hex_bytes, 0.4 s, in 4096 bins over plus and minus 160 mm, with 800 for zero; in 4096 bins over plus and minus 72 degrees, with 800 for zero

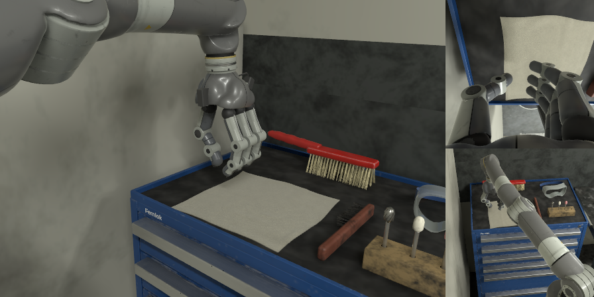R 12 282 765, 7 100 -1, 77 -6 -63, 30, tips 0 -27 175, 30 27 178, 0 26 178, -30 26 178. Camera 1321, 0 32 95, 100 -1 0

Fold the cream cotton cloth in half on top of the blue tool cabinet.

7DD7C69888117E57FECA8800800800800800800800800800800800800
